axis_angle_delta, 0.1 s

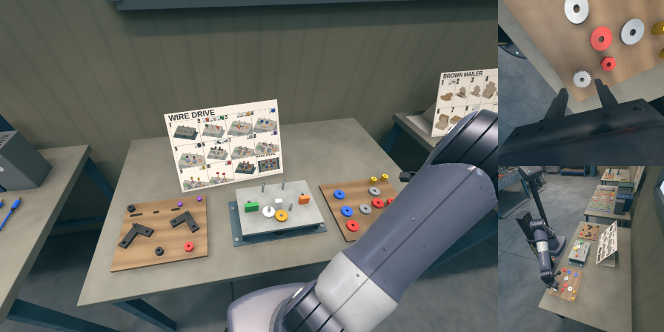R 306 -455 68, 0 0 -100, 97 -24 0, 54. Base. Head -10 46. Camera 20 138 677, 69 -12 -72, -17 -99 0

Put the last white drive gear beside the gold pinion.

position: 0.3 0.1 -1.2; rotation: 0.07 0.03 1.00 0.5
base: 0.0 0.0 0.0
